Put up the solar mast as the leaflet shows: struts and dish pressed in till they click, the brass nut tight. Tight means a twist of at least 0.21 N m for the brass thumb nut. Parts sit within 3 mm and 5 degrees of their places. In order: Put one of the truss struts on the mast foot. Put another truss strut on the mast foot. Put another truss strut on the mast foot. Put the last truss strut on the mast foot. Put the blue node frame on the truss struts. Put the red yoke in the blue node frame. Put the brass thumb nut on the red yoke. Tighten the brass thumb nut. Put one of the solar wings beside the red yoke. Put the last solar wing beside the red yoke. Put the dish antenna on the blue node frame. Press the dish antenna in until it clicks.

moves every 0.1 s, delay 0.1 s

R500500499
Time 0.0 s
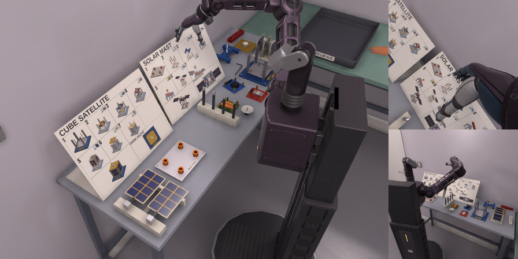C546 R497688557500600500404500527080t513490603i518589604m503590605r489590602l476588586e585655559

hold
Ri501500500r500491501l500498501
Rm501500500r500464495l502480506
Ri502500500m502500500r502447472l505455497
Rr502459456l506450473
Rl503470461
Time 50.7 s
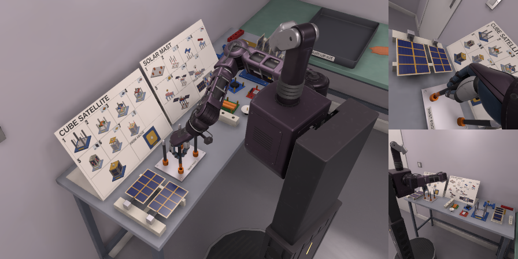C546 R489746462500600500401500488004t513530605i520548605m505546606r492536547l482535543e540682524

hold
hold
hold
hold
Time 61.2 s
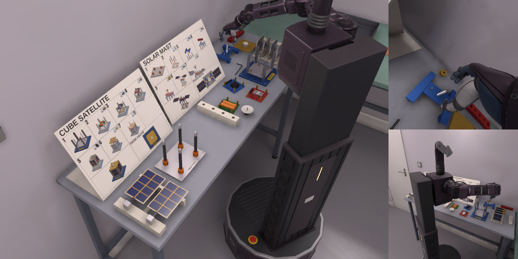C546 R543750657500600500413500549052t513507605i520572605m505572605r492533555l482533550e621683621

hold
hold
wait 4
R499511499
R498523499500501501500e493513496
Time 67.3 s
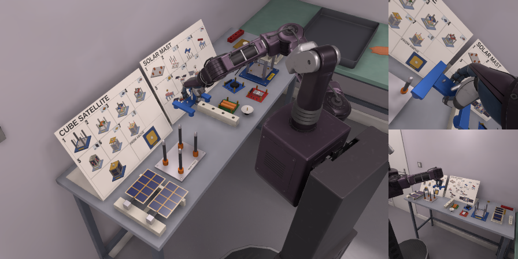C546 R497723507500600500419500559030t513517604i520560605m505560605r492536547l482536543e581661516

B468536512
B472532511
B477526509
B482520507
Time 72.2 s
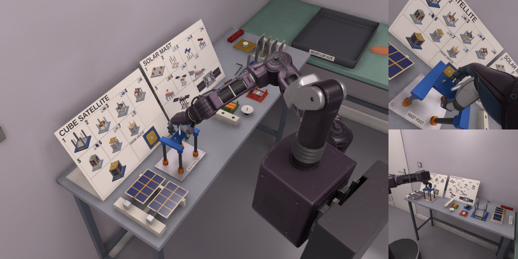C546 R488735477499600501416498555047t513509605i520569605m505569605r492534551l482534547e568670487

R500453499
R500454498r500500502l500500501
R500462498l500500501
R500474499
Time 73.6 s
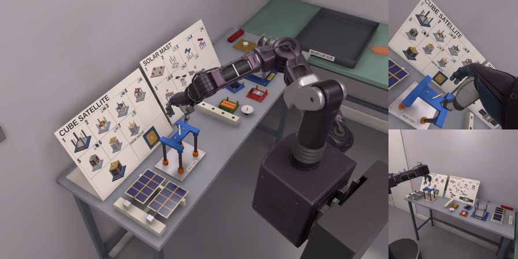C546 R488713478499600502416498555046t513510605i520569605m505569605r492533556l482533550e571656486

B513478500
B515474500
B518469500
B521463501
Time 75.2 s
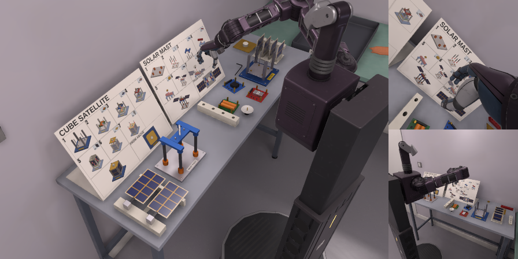C546 R515713560499600502416498554046t513510605i520569605m505569605r492533556l482533550e599656569

B538435500
B536436500
B535437500
B534439501
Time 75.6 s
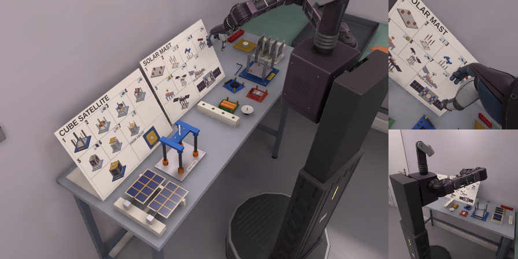C546 R525713590499600501416498554046t513510605i520569605m505569605r492533556l482533550e609656599

B533442501
B532444500
B530448500
B528450500
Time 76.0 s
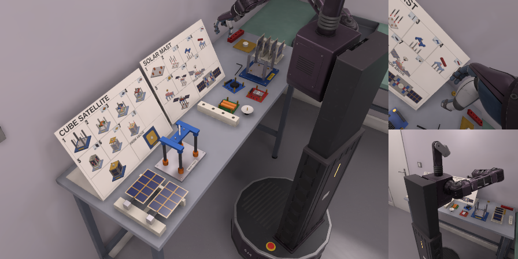C546 R534713617499600501416498554046t513510605i520569605m505569605r492533556l482533550e617656626

B526455501
B523460500
B521464500
B517469500
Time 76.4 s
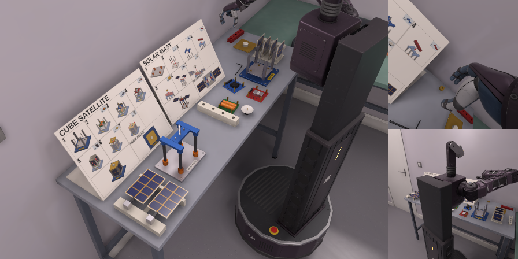C546 R541713638499600501416498554046t513510605i520569605m505569605r492533556l482533550e624656647

B514474501
B511479500
B508486500
B505492500
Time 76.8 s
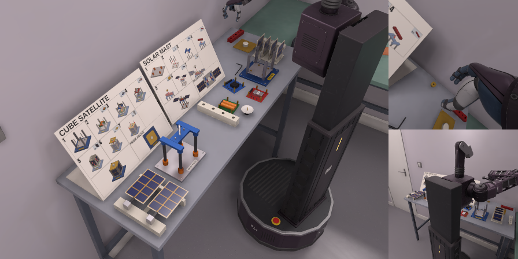C546 R545713650499600501416498554046t513510605i520569605m505569605r492533556l482533550e628656659

hold
hold
hold
hold
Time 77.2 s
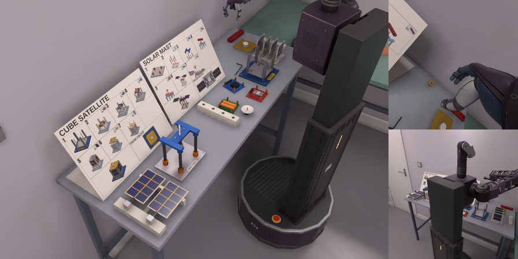C546 R546713652499600502416498554046t513510605i520569605m505569605r492533556l482533550e629656662

hold
hold
hold
R500501501t500501500i499499500m500499500
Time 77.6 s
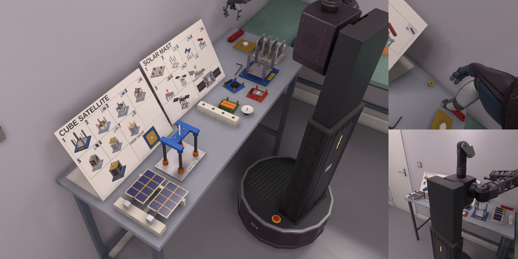C546 R546713652499600501416498554046t513510605i520569605m505569605r492533556l482533550e629656662

R504510513500501500500t500503500i499498500
R508520528t500510499i499495500m500495499r500501498l500500499
R511530541500502500500t500503500i500499500m500498500r500501500l500500501
R512533546500503500500t500510499i500494500m500494499r500500499l500500499
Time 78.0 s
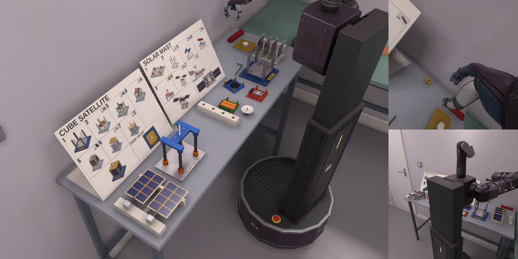C546 R548718659499600501416499555037t513516604i519566605m505566605r492534555l482533549e631659663

R512535548500503500500t500498500i500499500m500499500r500500501l500500501
R512535548500503500500e510520504
R513535548500503500500e506518502
R513535549500503500500
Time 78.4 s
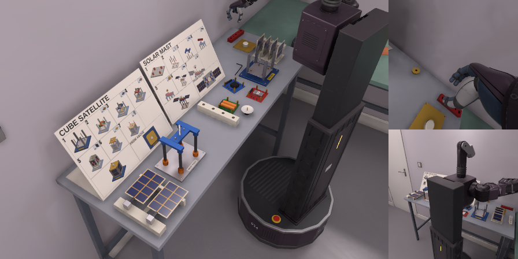C546 R552731678500600500418499558036t513516604i519564605m505564605r492534555l482533550e636668665

R513536549
R512535547500503500500
R510538539
R507537529501502500500
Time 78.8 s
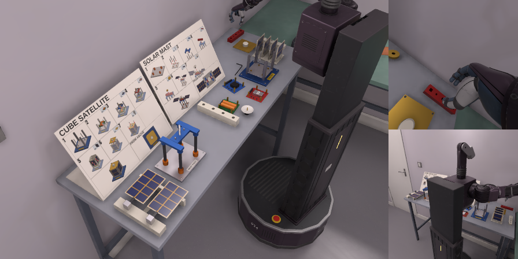C546 R557746697500600499421500561037t513515604i519565605m505564605r492534556l482533550e636676665

R504531517501501500500e488520496
R502524508
R500514501
R500509499
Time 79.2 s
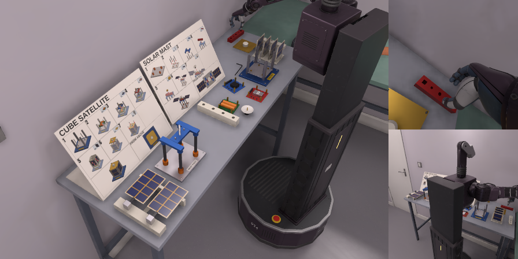C546 R559757703500600500421500562037t513515604i519565605m505564605r492534556l482533550e632684664

R500503499
hold
hold
hold
R499511496
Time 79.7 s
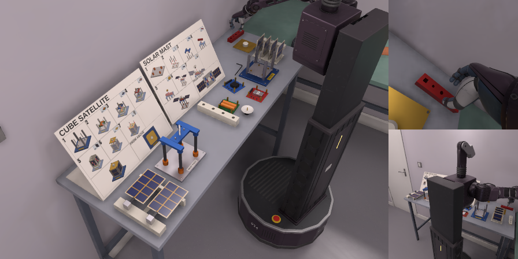C546 R559759704500600500421500562037t513515604i519565605m505564605r492534556l482533550e632685663

R499522494
R499527494
R500522497t500504500i500495500m500496500
R500513498
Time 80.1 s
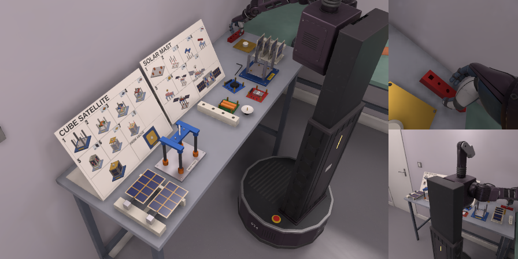C546 R558765702500600500421500562037t513515604i519565605m505564605r492534556l482533550e630690662

R500506499t500504500i500495500m500496500
Rt500503500i500495500m500496500
Rt500503500i500495500m500496500
Rt500503500i501500500m500496500
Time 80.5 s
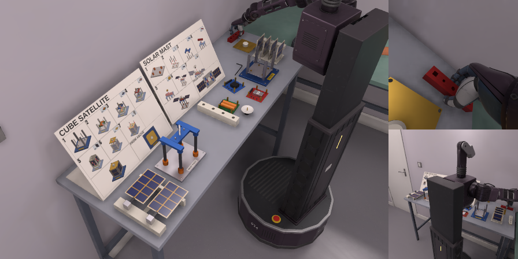C546 R558769702500600500421500562027t513519604i520559606m505559605r492534556l482533550e629692661

Rt499500500i500499499m501500500
Rt500508499i500495499m500497499r500500499l501500499
Rt501516496i499490498m500494498r500500497l501500498
Rt502520494i499489497m499491497
R500489498l500500498
R500471499t502520494i498488497m500490497r500500498l500500498
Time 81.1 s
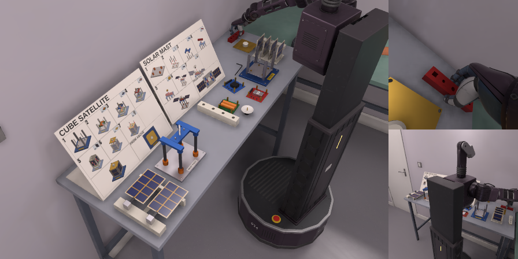C546 R558769702500600500421500562023t513521604i520556605m505557605r492534553l482533549e629692661

R500451499r500500498e512467510
R500439499r500500498l501500498
R501435498
R500433498t502521493r500500498l500500498
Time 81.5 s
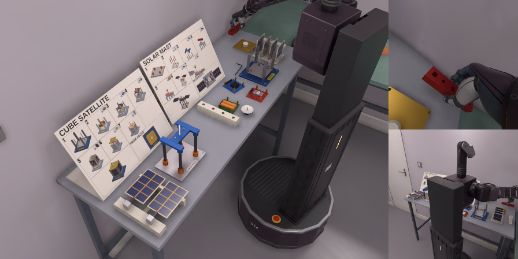C546 R558755703500600500421500562022t513521604i520556606m506556605r492534551l482533546e633682664

R500434498
R500435498e508467501
R500435499m499490496r500501498l500501499e507467499
R500438498e504470498
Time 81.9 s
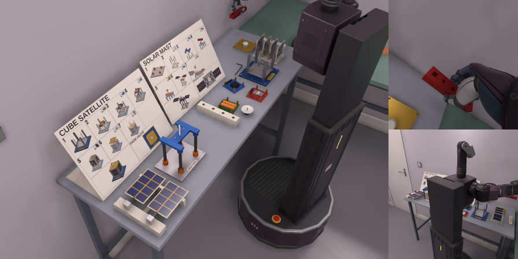C546 R558730702500600500421500562022t513521604i520556606m506557605r492534549l482533545e638670665

R499445498
R499456498
R500470499t503520494r499501499l500501499
R500485498
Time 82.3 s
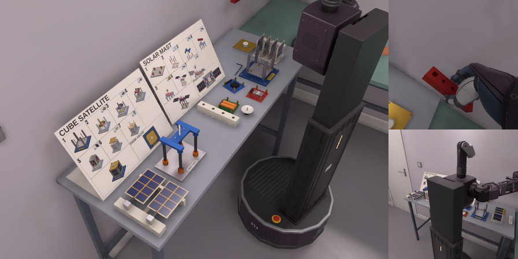C546 R558709702500600500421500562022t513521604i520556606m505556605r492535548l482534544e640660664

hold
hold
hold
B499502501
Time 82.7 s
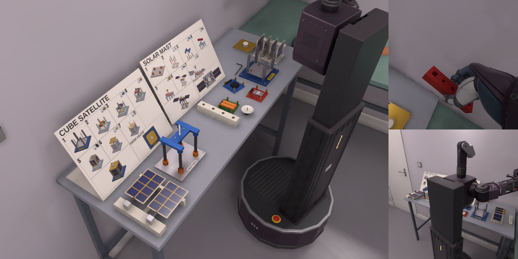C546 R558706702500600500421500562022t514521604i520556606m505556605r491536547l482535543e640659664

B495506505
B489512511
B482519517
B476527522
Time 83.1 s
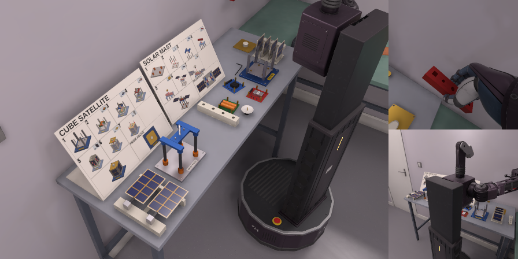C546 R555706697500600500420500560022t514521604i520556606m505556605r491536547l482535543e638659661

B471533527
B467537532
R500499499t501521493m500491496r500501500 B462542536
B458545539
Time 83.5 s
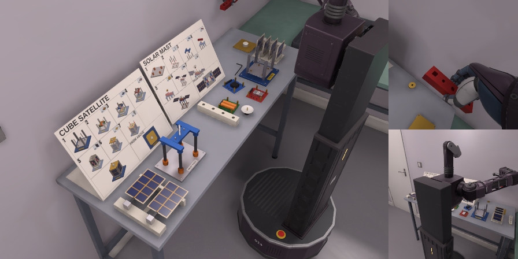C546 R539706666500600500414500552022t514521604i520556606m505556605r491536547l482535543e625659638

B454549543
B452551545
B450553546
B450553546
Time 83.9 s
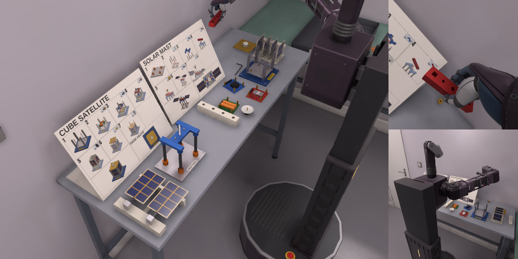C546 R525706630500600500409500542022t513521604i520556606m506556605r491536547l482535543e615659616

B451552546
B452552546
B454550544
B456548541
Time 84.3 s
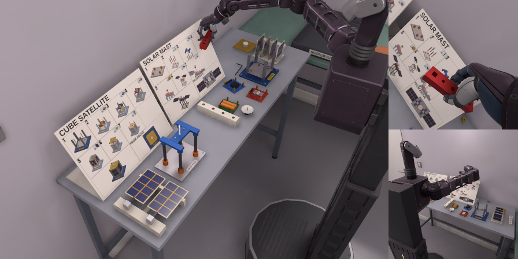C546 R513706586500600500404500530022t513521604i520556606m506556605r491536547l482535543e604659583

B460544538
B464539534
B469534529
B475528524
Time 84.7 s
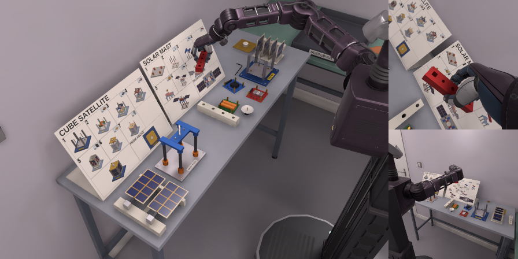C546 R508706548500600500402500519022t513521604i520556606m506556605r491536547l482535543e598659554

B481522519
B486515513
B492509507
hold
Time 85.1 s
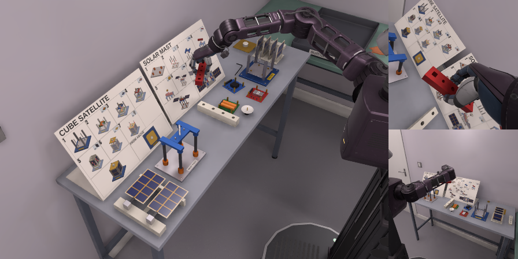C546 R507706531500600500401500514022t513521604i520556606m506556605r491536547l482535543e597659540

hold
hold
hold
hold
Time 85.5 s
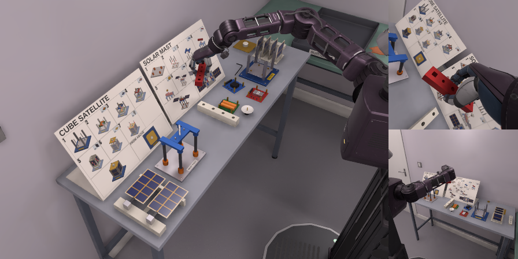C546 R507706531500600500401500514022t513521604i520556606m506556605r491536547l482535543e597659538

R496498482500504500500
R490500468500507500500
R484501453500510500500
R482501447500512500500
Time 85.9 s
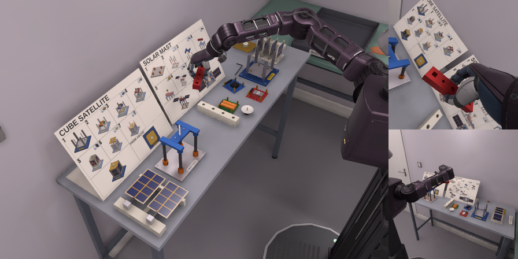C546 R505706524500600500402500520022t513521604i520556606m506556605r491536547l482535543e594658536

R482501444500513500500e470491466
R482501444501513500500e469492461
R482501445501512501500e469495458
R481501445500512501500e469499454
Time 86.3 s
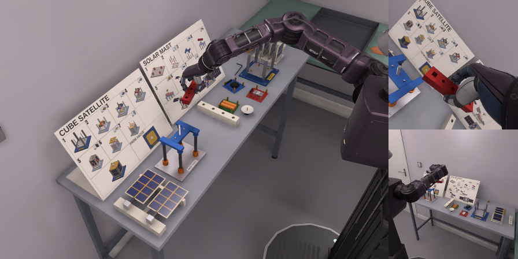C546 R498707504500600500407500536022t513521604i520556606m506556605r491536547l482535543e583655524

R481503446500512500500
R482505448500512500500
R486511455500510500500
R490516466500508501500
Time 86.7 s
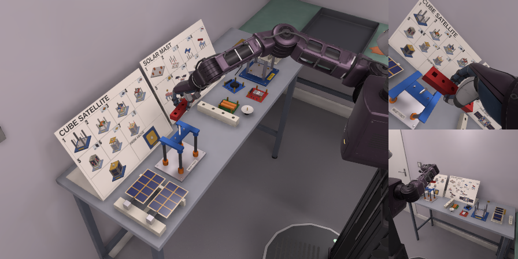C546 R490709484501600500413500550022t513521604i520556606m506556605r491536547l482535543e572656506

R495518480
R498516491
R500511497
R501506499
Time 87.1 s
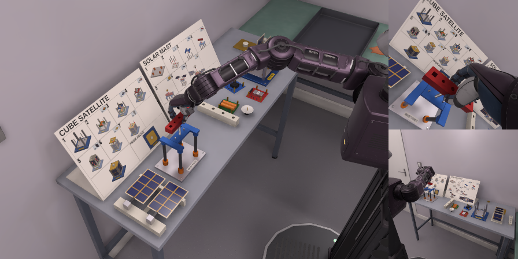C546 R488716477500600500416500555022t513521604i520556606m506556605r491536547l482535543e568661496

hold
R501500499500501500500
hold
hold
